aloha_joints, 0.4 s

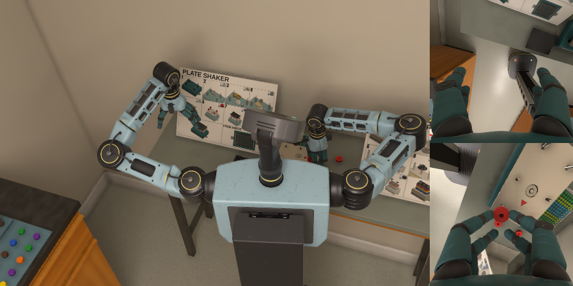R joints 94 45 -102 117 -92 80 -123, 404 -130 127, 0 0 -100, 96 27 0, 21, tips 19 -19 131, 19 19 131, -19 12 129, -19 -13 129. L joints 110 77 -79 113 -73 116 -50, 379 347 344, 0 0 -100, 0 -100 0, 112, tips 19 66 131, 19 -66 131, -19 -66 131, -19 66 131. Torso joints 780. Base. Camera -830 -96 1638, 64 17 -75, 12 -98 -12
[1.918, 1.352, -1.387, 1.968, -1.277, 2.016, -0.881, 1.00, 0.019, 0.066, 0.131, 0.019, -0.066, 0.131, -0.019, -0.066, 0.131, -0.019, 0.066, 0.131, 1.635, 0.779, -1.784, 2.045, -1.605, 1.397, -2.151, 0.19, 0.019, -0.019, 0.131, 0.019, 0.019, 0.131, -0.019, 0.012, 0.129, -0.019, -0.013, 0.129, 0.780, 0.000, 0.000, 0.000]

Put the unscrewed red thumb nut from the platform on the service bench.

[1.918, 1.352, -1.387, 1.968, -1.278, 2.016, -0.881, 1.00, 0.019, 0.066, 0.131, 0.019, -0.066, 0.131, -0.019, -0.066, 0.131, -0.019, 0.066, 0.131, 1.577, 0.976, -1.834, 2.196, -1.723, 1.359, -1.605, 0.06, 0.019, -0.015, 0.130, 0.019, 0.012, 0.129, -0.019, 0.012, 0.129, -0.019, -0.013, 0.129, 0.780, 0.000, 0.000, 0.000]
